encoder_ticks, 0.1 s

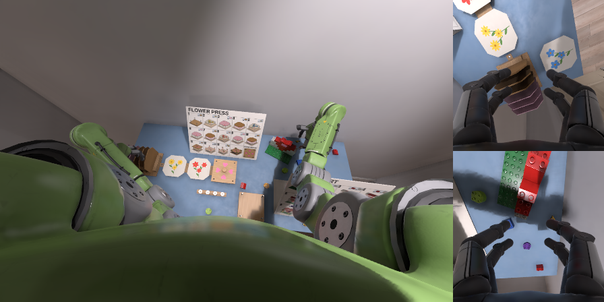R joints 22 22 11 67 137 124 120, 535 -383 913, -1 0 -100, 100 -9 -1, 58, tips 18 -37 146, 18 37 146, -18 37 146, -18 -36 146. L joints 53 -28 64 75 58 -146 -21, 291 473 991, -1 0 -100, -89 45 0, 58, tips 19 37 146, 18 -37 147, -18 -37 147, -18 37 146. Torso joints 842. Base. Camera 93 7 1666, 41 4 -91, 11 -99 0
2300,2300,2170,2805,3602,3458,3410,58,18,-37,146,18,37,146,-18,37,146,-18,-36,146,2648,1729,2780,2902,2709,392,1806,58,19,37,146,18,-37,147,-18,-37,147,-18,37,146,842,0,0,2048

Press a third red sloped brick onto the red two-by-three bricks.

2300,2301,2169,2804,3603,3457,3409,59,18,-37,146,18,37,146,-18,37,146,-18,-37,146,2648,1729,2780,2902,2709,392,1807,57,19,37,146,18,-37,147,-18,-37,147,-18,37,146,842,0,0,2048
